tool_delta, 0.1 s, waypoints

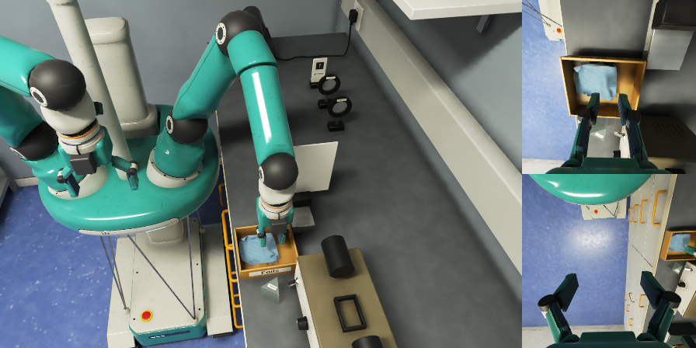R -289 554 465, 0 100 0, 99 0 16, 96. L 30 752 485, -3 100 2, 99 2 16, 31. Camera 823, 0 74 67, 100 -1 0

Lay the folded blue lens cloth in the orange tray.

R500500500 L489488497505503500505
